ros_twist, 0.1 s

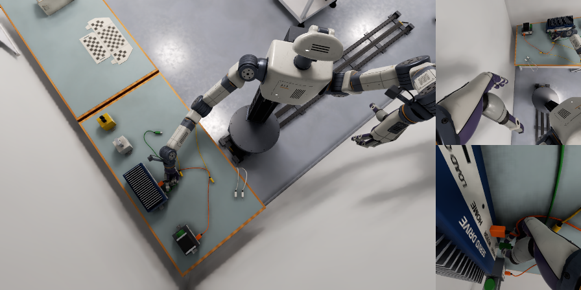R 682 -531 39, 98 15 -12, -13 8 -99, 3, tips 14 32 124, 16 57 126, 7 44 65, -10 43 57, -22 41 52. L 385 154 721, -48 -8 -87, -87 16 46, 96, tips 15 12 123, 21 -106 124, 4 -106 125, -13 -107 122, -28 -104 102. Base. Camera 730 -309 1450, -24 1 -97, -17 98 5

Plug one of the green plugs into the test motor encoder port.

right_twist: {linear: {x: 0.008, y: -0.007, z: -0.001}, angular: {x: 0.00, y: 0.00, z: 0.00}}
right_gripper: {position: 0.000}
right_thumb: {thumb_x: -0.010, thumb_y: 0.017, thumb_z: 0.000}
right_index: {index_x: -0.005, index_y: -0.011, index_z: 0.004}
right_middle: {middle_x: 0.000, middle_y: 0.000, middle_z: 0.000}
right_ring: {ring_x: 0.000, ring_y: 0.000, ring_z: 0.000}
right_little: {little_x: 0.000, little_y: 0.000, little_z: 0.000}
left_twist: {linear: {x: 0.000, y: 0.000, z: 0.000}, angular: {x: 0.00, y: 0.00, z: 0.00}}
left_gripper: {position: 0.096}
left_thumb: {thumb_x: 0.000, thumb_y: 0.000, thumb_z: 0.000}
left_index: {index_x: 0.000, index_y: 0.000, index_z: 0.000}
left_middle: {middle_x: 0.000, middle_y: 0.000, middle_z: 0.000}
left_ring: {ring_x: 0.000, ring_y: 0.000, ring_z: 0.000}
left_little: {little_x: 0.000, little_y: 0.000, little_z: 0.000}
cmd_vel: {linear: {x: 0.000, y: 0.000}, angular: {z: 0.00}}
